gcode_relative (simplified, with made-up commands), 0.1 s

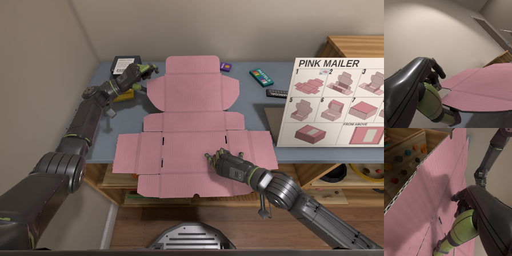R 382 -110 10, 85 3 -52, -2 100 1, 73, tips 11 -15 122, 13 104 124, 6 43 74, -10 40 66, -21 39 60. L 640 133 132, 44 -78 -44, -16 42 -89, 36, tips 18 -11 110, 15 -81 111, 6 -44 74, -10 -40 66, -21 -39 60. Base. Head 0 54. Camera 92 0 571, 59 0 -81, 0 -100 0

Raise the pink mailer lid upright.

T1 G91 G1 X0.0 Y0.0 Z0.0 A0.0 B0.0 C0.0 S58.1
T1 M100 (thumb) 1.0 0.2 0.1
T1 M100 (index) 1.3 0.7 0.1
T2 G91 G1 X-8.3 Y-0.1 Z9.8 A-1.2 B1.1 C-1.8 S36.6
T2 M100 (thumb) -1.9 1.1 2.8
T2 M100 (index) -0.1 -1.3 1.3
